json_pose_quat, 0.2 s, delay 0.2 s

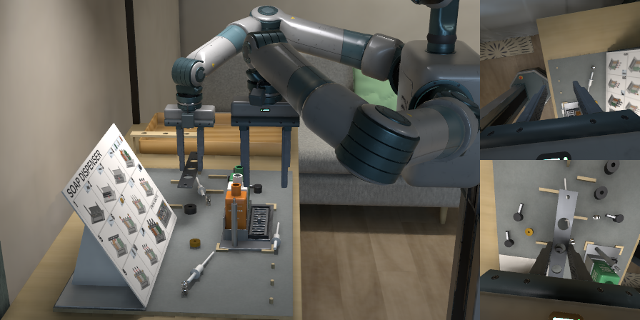R 658 -137 964, 1 0 -100, -100 1 -1, 37. L 443 332 1126, 0 0 -100, 100 0 0, 63. Base. Camera 406 1586 1661, 6 -93 -37, -100 -7 -1
{"right": {"position": [0.658, -0.137, 0.964], "rotation": [0.002, -0.704, 0.710, -0.003], "gripper": 0.037}, "left": {"position": [0.443, 0.332, 1.126], "rotation": [0.000, 0.708, 0.707, -0.002], "gripper": 0.063}, "base": [0.000, 0.000, 0.000]}

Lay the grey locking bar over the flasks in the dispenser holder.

{"right": {"position": [0.580, -0.060, 1.016], "rotation": [0.001, -0.704, 0.710, 0.001], "gripper": 0.000}, "left": {"rotation": [0.000, 0.708, 0.706, -0.002]}}
